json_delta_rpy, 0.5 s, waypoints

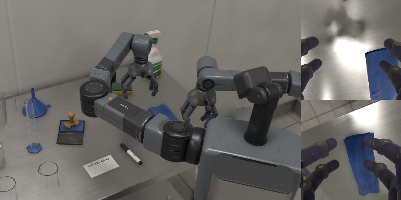R 442 193 153, 0 1 -100, -44 90 1, 45, tips 22 -32 176, 22 32 176, -22 32 175, -22 -32 176. L 646 492 91, 5 2 -100, 47 -88 1, 111, tips 22 66 176, 22 -65 176, -22 -65 176, -22 65 176. Camera -986 135 1332, 78 14 -61, 23 -97 7

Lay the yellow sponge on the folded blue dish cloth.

{"right": {"position": {"x": -0.1, "y": -123.4, "z": 49.9}, "rotation": {"roll": -0.6, "pitch": 0.8, "yaw": -8.2}, "thumb": {"thumb_x": 0.0, "thumb_y": 0.6, "thumb_z": 0.0}, "index": {"index_x": 0.0, "index_y": 0.3, "index_z": 0.2}, "middle": {"middle_x": 0.0, "middle_y": 0.5, "middle_z": 0.2}, "ring": {"ring_x": 0.0, "ring_y": -0.8, "ring_z": -0.1}}, "left": {"position": {"x": 54.9, "y": 80.1, "z": -5.5}, "rotation": {"roll": 1.9, "pitch": -3.2, "yaw": -6.3}, "thumb": {"thumb_x": 0.0, "thumb_y": 0.2, "thumb_z": 0.0}, "index": {"index_x": 0.0, "index_y": -0.4, "index_z": 0.0}, "middle": {"middle_x": 0.0, "middle_y": -0.4, "middle_z": 0.0}, "ring": {"ring_x": 0.0, "ring_y": 0.4, "ring_z": 0.0}}}
